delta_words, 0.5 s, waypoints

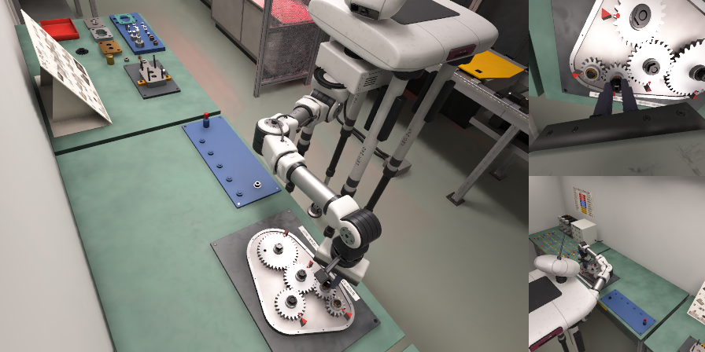R 259 753 383, 0 100 0, -84 0 54, 16. Base. Camera 832, 9 72 69, 99 -13 0

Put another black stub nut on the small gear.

R down 10 tipaway 0 close 16 B500500500
